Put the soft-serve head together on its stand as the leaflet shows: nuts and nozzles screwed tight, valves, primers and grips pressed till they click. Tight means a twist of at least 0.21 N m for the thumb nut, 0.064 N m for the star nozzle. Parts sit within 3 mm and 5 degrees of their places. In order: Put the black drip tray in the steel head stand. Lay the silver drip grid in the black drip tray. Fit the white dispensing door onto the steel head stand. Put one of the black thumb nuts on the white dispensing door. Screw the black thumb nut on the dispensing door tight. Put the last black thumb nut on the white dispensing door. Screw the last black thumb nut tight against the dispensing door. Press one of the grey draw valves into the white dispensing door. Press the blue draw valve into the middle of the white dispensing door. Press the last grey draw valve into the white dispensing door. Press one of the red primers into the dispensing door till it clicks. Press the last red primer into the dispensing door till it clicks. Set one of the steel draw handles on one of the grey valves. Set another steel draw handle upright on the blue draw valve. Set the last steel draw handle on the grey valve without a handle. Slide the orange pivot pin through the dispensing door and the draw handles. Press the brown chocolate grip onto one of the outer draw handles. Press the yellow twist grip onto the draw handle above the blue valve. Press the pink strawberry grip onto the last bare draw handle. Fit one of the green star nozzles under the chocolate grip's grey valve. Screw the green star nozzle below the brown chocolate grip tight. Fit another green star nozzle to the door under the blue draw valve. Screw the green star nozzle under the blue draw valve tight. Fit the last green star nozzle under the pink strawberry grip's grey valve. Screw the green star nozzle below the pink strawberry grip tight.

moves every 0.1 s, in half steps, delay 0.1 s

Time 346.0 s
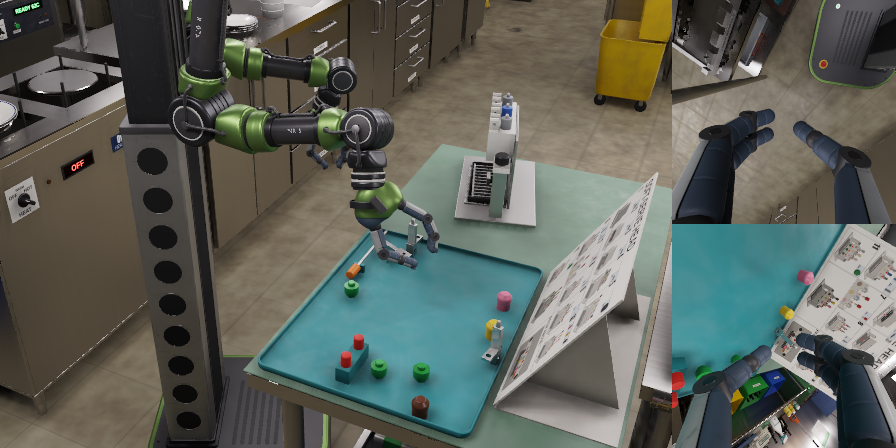C532 R533687520562572471578445530027t500477645i512522646m488522646e434645580 L495721683520598501402520496020t500519645i512482647m488482647e419641681

R417536406510468579500
R417538408521466573500
R422540415529466564500
R429538422533470553500
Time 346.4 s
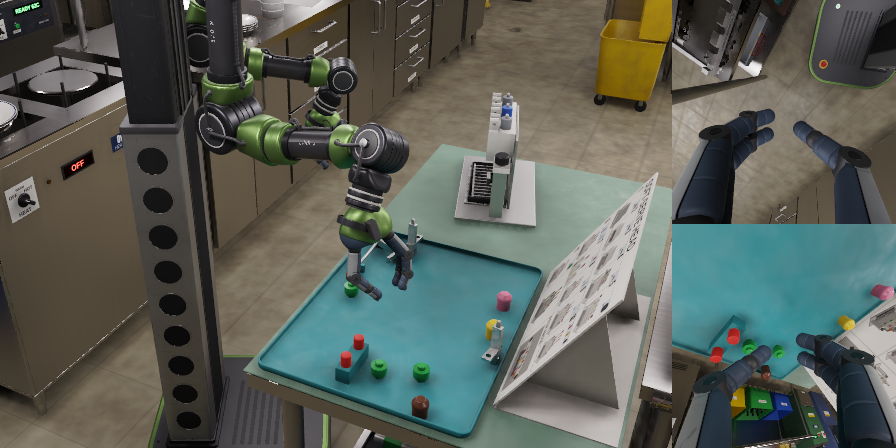C532 R518694505530594485587479545027t500477645i512522646m488522646e448647576 L495721683520598501402520496020t500519645i512482647m488482647e419641681

R444536437530476538500
R458536452522482524500
R473530471514490515500
R486518485
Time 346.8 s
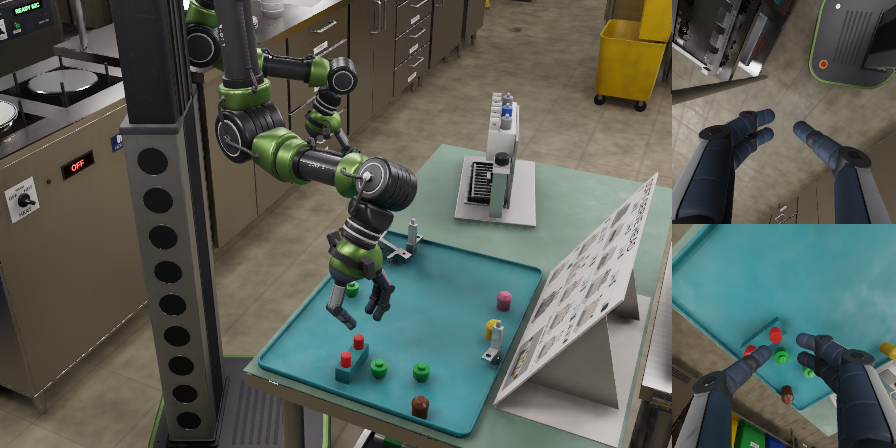C532 R508701495510599504583490555027t500477645i512522646m488522646e458647566 L495721683520598501402520496020t500519645i512482647m488482647e419641681

hold
hold
hold
hold
hold
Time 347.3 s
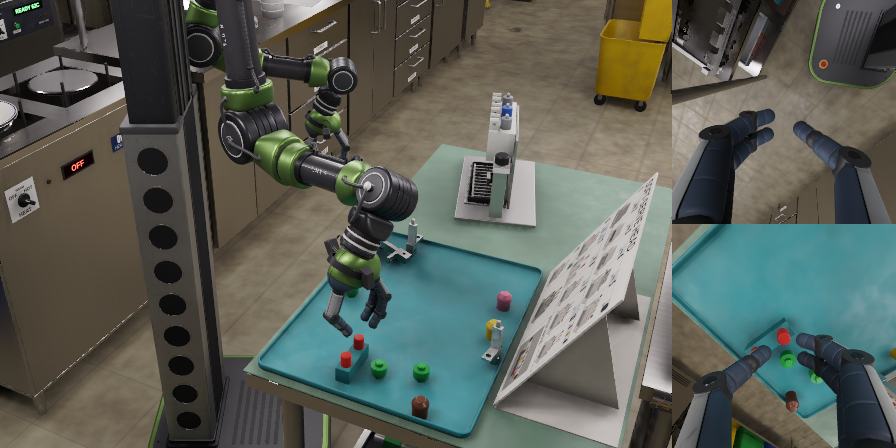C532 R507702493507600506583491555027t500477645i512522646m488522646e460647564 L495721683520598501402520496020t500519645i512482647m488482647e419641681

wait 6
R499498504
hold
hold
hold
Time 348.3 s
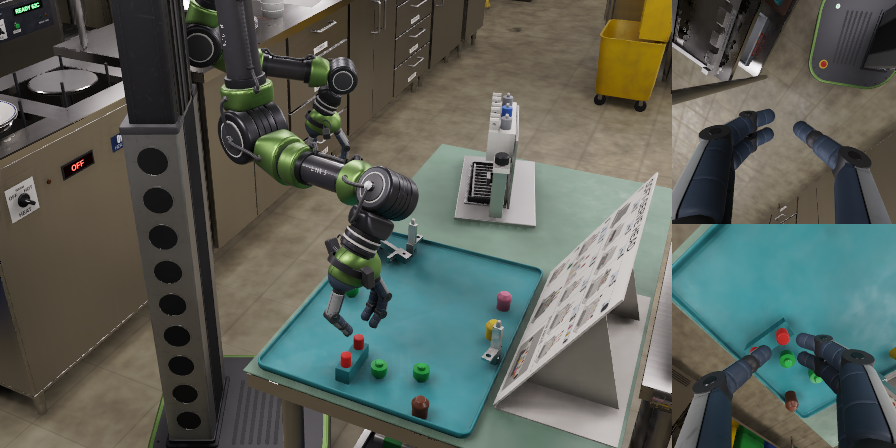C532 R507702494507600506583491555027t500477645i512522646m488522646e460647564 L495721683520598501402520496020t500519645i512482647m488482647e419641681

R498510502
R495522503500498498500
R495536505
R495540505
R495536503
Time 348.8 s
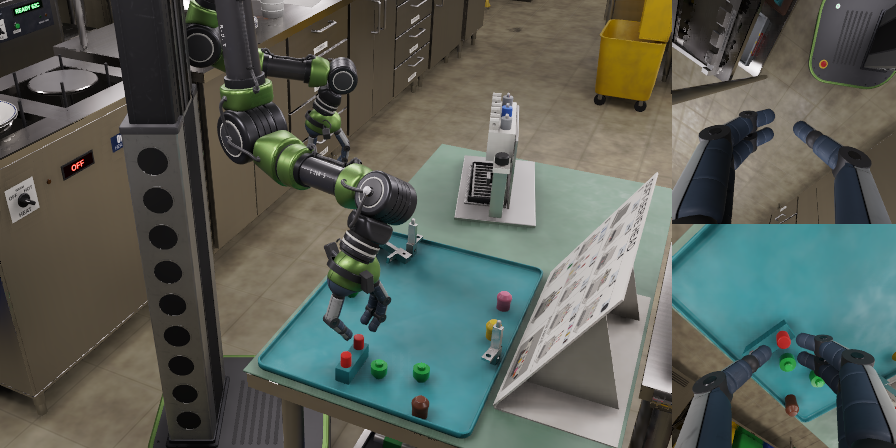C532 R507705494508600506582490556027t500477645i512522646m488522646e459647565 L495721683520598501402520496020t500519645i512482647m488482647e419641681

R496526501
hold
hold
hold
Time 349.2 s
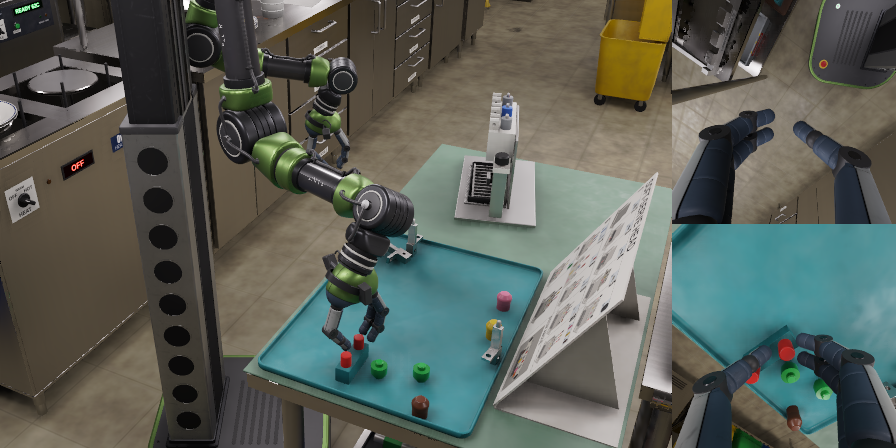C532 R507711494508599506582490556027t500477645i512522646m488522646e459647565 L495721683520598501402520496020t500519645i512482647m488482647e419641681

R500500502
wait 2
Rt500505500i500496500m500495500
hold
Ri500496500
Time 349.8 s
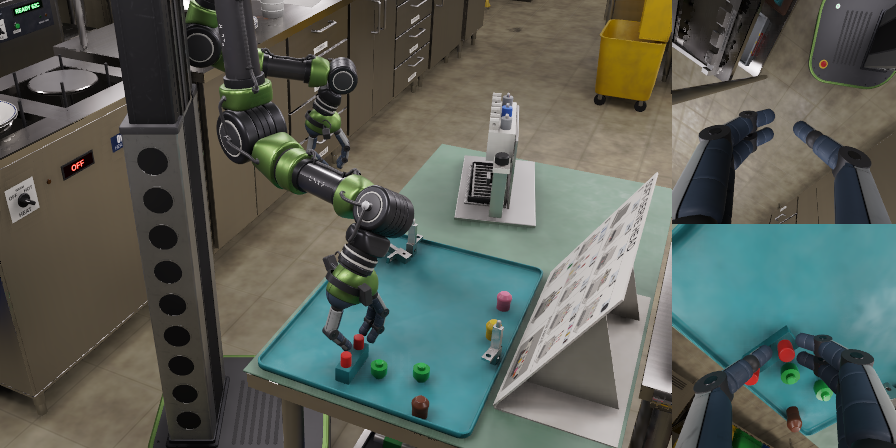C532 R507711494508599506582490556023t500480645i512520646m488520647e459647565 L495721683520598501402520496020t500519645i512482647m488482647e419641681

Rt500505500i500496500m500495500
Rt500505500i500496500m500495500
Ri500496500m500495500
Rt500505500i500495500m500495500
